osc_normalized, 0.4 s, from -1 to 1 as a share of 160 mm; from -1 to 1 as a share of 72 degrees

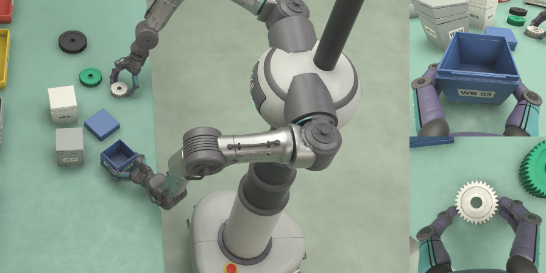R 415 -212 15, 38 32 -87, 65 -76 0, 48, tips 0 -29 96, 8 30 97, -8 30 97. L 421 40 32, 63 -71 -31, -75 -66 0, 60, tips 0 36 96, 8 -36 97, -8 -36 97. Camera 460 884 1415, -15 -55 -82, -99 10 12

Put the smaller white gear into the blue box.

[0.000, 0.000, 0.000, 0.000, 0.000, 0.000, 0.42, 0.000, 0.096, -0.024, 0.000, -0.092, -0.024, 0.000, -0.097, -0.019, 0.000, 0.000, 0.000, 0.000, 0.000, 0.000, -0.09, 0.000, 0.000, 0.000, 0.000, 0.000, 0.000, 0.000, 0.000, 0.000]
